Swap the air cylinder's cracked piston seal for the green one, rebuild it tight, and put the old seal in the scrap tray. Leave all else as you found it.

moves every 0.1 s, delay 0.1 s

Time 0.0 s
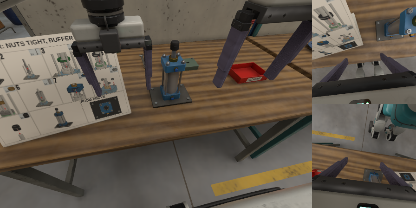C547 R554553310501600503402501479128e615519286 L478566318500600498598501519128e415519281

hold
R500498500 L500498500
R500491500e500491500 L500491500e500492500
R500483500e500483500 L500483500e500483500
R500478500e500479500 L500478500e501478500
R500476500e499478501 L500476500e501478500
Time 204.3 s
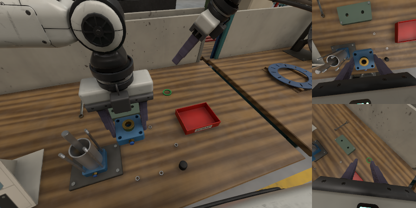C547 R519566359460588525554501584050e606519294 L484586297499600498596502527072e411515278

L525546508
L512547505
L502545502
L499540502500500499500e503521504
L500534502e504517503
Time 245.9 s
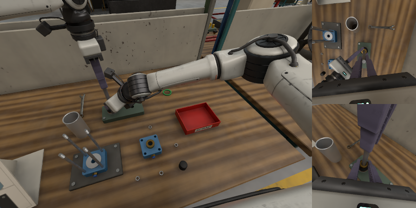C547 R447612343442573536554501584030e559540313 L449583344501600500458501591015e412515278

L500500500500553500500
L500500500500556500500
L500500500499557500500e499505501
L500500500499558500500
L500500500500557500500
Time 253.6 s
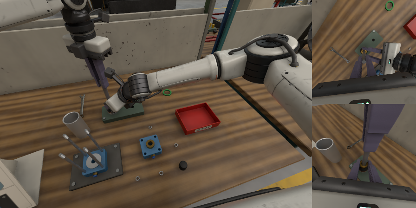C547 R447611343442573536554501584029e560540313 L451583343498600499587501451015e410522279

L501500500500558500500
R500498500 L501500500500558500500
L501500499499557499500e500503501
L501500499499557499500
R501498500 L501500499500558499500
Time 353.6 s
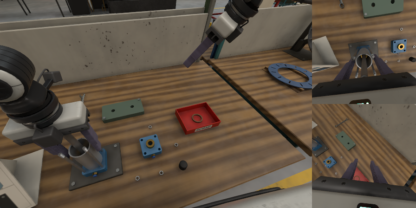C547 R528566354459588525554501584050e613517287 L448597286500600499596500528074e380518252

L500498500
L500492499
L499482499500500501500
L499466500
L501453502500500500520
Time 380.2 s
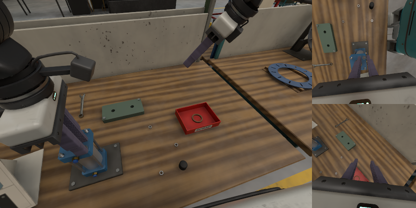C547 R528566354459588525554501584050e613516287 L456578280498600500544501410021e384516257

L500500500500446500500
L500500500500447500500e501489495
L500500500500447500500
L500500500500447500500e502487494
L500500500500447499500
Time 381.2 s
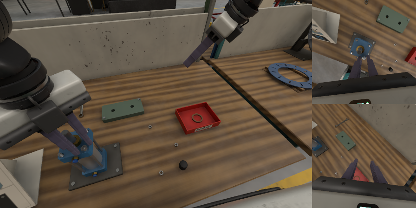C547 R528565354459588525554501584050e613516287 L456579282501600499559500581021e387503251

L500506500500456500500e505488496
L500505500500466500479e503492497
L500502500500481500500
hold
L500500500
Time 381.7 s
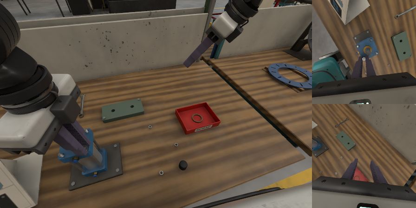C547 R528566354459588525554501584050e613516287 L455581282501600499501501600012e389498250

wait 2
L500500500500514500500
L500500500500529499500
L500500500500541499500
L500500500500549500500e496510505
L500500500500552500500
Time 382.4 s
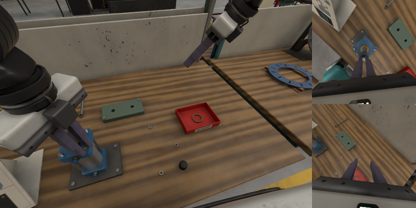C547 R528566354459588525554501584050e613517287 L455581282501600499539501592012e387502251

L500500500500553500500
L500500500500553500500e497511504
L500500500500553500500
L500500500500554500500
L500500500500554500500e498510505
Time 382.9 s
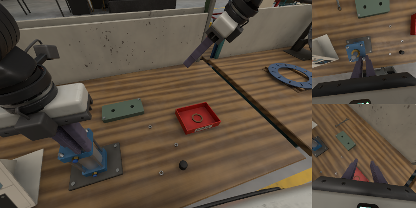C547 R528566354459588525554502584050e613516287 L456581281500600498599501515012e385508254

L500500500500553500500
L500500500500553500500
L500500500500553500500e499509504
L500500500500553500500
L500500500500554500500
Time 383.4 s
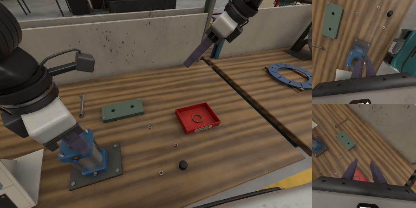C547 R528566354459588525554501584050e613516287 L456581280499600499564500423012e384514256

L500500500500554500500e498509503
L500500500500553500500
L499500500500553500500
L499500500500554500500e500508503
L499500501500552500500
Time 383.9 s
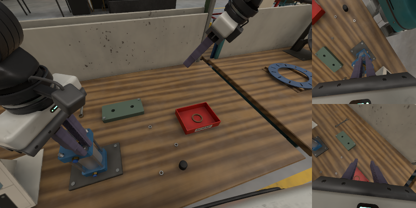C547 R528566354459588525554501584050e613517287 L456581280499600501468500405012e384520259

L499500501500544500500
L499500501500534500515
L499500501500519500509
hold
hold
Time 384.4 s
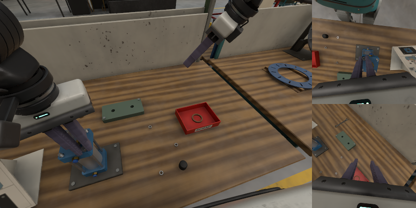C547 R528566354459588525554501584050e613517287 L455581280500600501413500451012e384524260

hold
hold
L500499500500498500500
L500498499500486500500e499493497
L500497499500472500500
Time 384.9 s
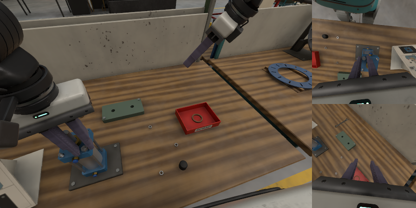C547 R528566354459588525554501584050e613517287 L455581280500600501413500450021e384524260

L500494500501460500500
L500493500500451500500
L501495500500447500500e500487495
L501498500500447500500e502486495
L501499500500447500500
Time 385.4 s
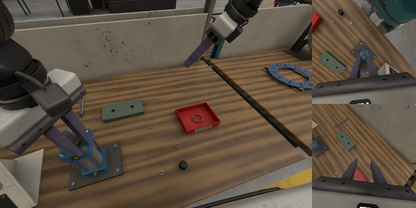C547 R528566354459588525554501584050e613517287 L455579280499600501474501403021e384518258

L500500500500446500500
L500500500500446500500e500489495
L500500500500447500500
L500500500500447500500e501489495
L500501501500447499500
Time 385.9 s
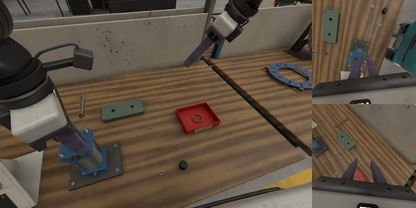C547 R528565354459588525554501584050e613516287 L456578280498600500569501428021e385512255

L500500501500447499500e502488494
L500499500500447500500
L500499500500446500500
L500500500500446500500e504488494
L500500499500447500500
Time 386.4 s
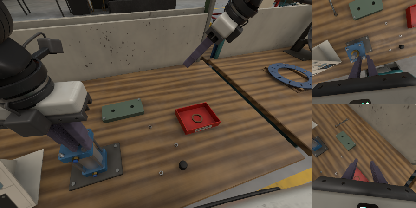C547 R528566354459588525554501584050e613517287 L456578282500600499598501522021e386506253

L500501499500447500500
L500503500500447499500e504488494
L500505501500448499500
L500506500500456500500
L500505499500466500479
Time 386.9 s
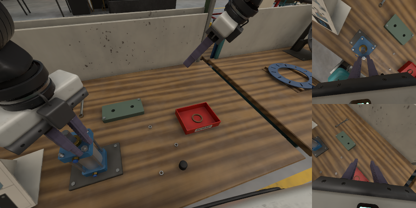C547 R528566354459588525554501584050e613517287 L455580282501600499533500594021e388499249

L499503500500481500500
Le502496498
L500500500
L500500500500502500500
L500500500500514500500
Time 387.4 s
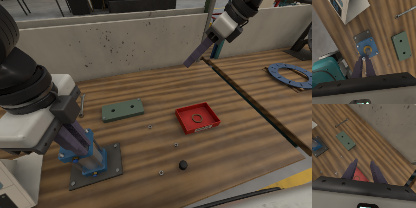C547 R528566354459588525554501584050e613517287 L455581282501600499501501600012e390496249

L500500501500528500500
L500500501500540500500
L500500501500549500500e495512505
L500500500500553500500
L501500500500553500500
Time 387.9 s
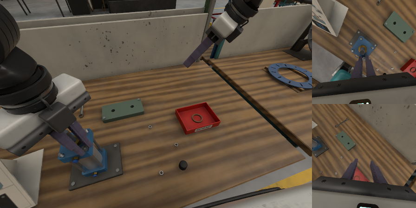C547 R528566354459588525554501584050e613517287 L456581282501600498557501583012e388501251

L500500500500553500500e496511505
L500500500500553500500
L500500500500554500500
L500501499500554500500e497511504
L499501500500553500500
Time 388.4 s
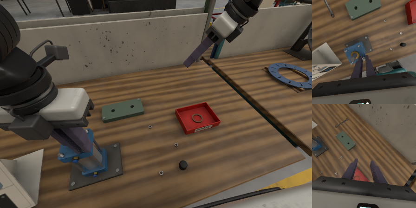C547 R528566354459588525554501584050e613516287 L456581281499600499600500494012e385508254

L499501500500553500500
L499501500500553500500e499509504
L499501500500553501500
L499501500500554501500
L499501501500554500500e499510504
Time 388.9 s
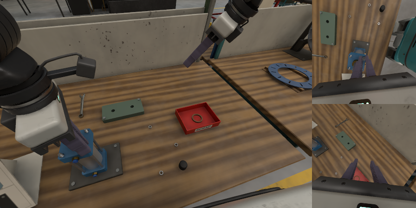C547 R528566354459588525554501584050e613517287 L456581280499600500547500412012e384514256

L499501501500553500500
L499501501500553500500
L499501501500553500500e500508503
L499501501501552500500
L499501501501545500500
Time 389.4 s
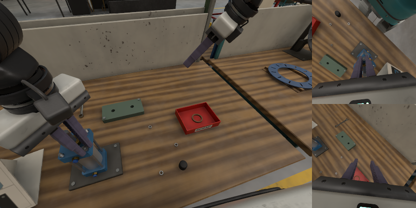C547 R528566354459588525554501584050e613517287 L455581280499600501449500414012e384519258

L500501501501534500500
L500501501500519500500
hold
hold
hold
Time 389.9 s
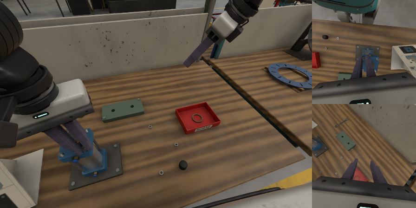C547 R528565354459588525554501584050e613516287 L455581280500600501413500451012e384522260

L500501501501499500515
L500500501501497500509
L500498501500486500500
L500496501500472500500e501490497
L500493501500459500500e501485495
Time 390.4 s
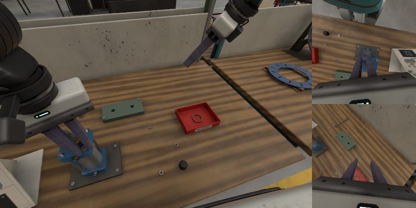C547 R528565354459588525554501584050e613516287 L455581280500600501421501439026e384522259

L500493500500450500500
L500495500500447500500
L500498500500447500500
L500500500500447500500e502487495
L500500499500447500500
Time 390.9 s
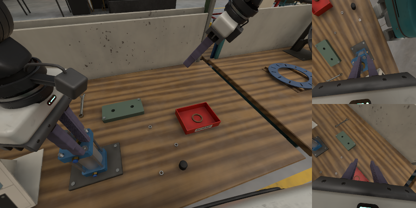C547 R528566354459588525554501584050e613516287 L456578280499600501504501400021e384516257

L500499499500447500500
L500500500500446500500e503489496
L500500501500446500500
L500500500500447500500
L500500500500447500500e503487494
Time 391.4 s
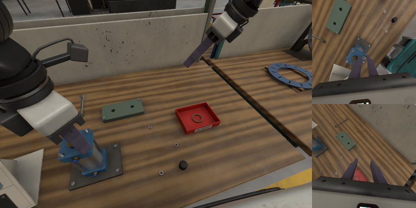C547 R528566354459588525554501584050e613517287 L456578281499600499588501452021e385509254

L500500500500447500500
L501499500500447499500
L500500500500446499500e503488494
L500501500500446500500
L500501500500447500500e506486494
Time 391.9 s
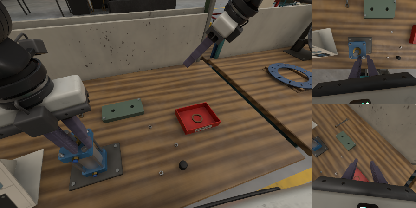C547 R528566354459588525554501584050e613517287 L456579282500600499586500551021e387503251

L500504500500447500500
L500506500500448500500
L500506500500456499500e505490495
L500505500500466499479
L500503500500481500500
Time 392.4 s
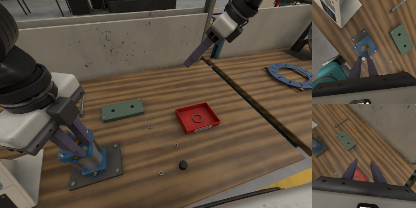C547 R528566354459588525554501584050e613517287 L455581282502600499512501599021e390496249

L500501500
hold
hold
hold
L500500501500502500500
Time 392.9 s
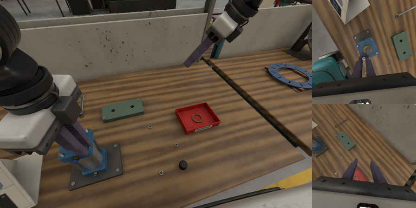C547 R528566354459588525554501584050e613517287 L455581282501600499501501600012e391495248

L500500501500513500500
L500500501501527500500
L500500501501541500500
L500500501500550500500e494512505
L500500501500553500500
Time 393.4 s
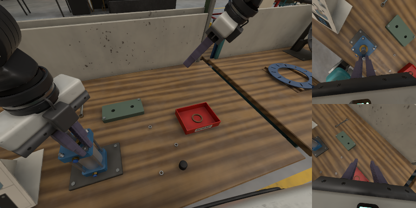C547 R528566354459588525554501584050e613516287 L456581282501600499548501588012e389498250

L500500501500554500500
L500500501500554500500e495512505
L500500501500553500500
L500500501500553500500
L500501501500554500500e497511505
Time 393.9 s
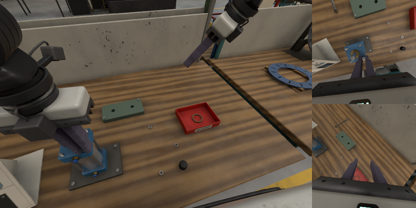C547 R528565354459588525554501584050e613517287 L456582281499600498600501505012e386505253

L500500501500554500500
L500500501500554500500
L500500501500553500500e497510503
L500500501500553500500
L500500501500553500500
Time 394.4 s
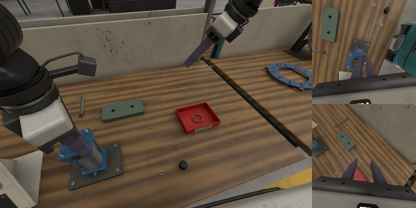C547 R528565354459588525554501584050e613516287 L456581280498600500556501417012e385511256

L500500501500553499500e498509503
L500500501500554500500
L500500501500554500500
L500500501500553500500e499509503
L500500501500552500500
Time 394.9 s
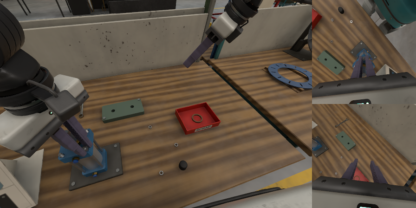C547 R528566354459588525554501584050e613517287 L455582280499600501458500409012e384518258

L500500500500544500500
L500500500500534500514
L500500500500519500509e498500499
hold
L500500500500501500500
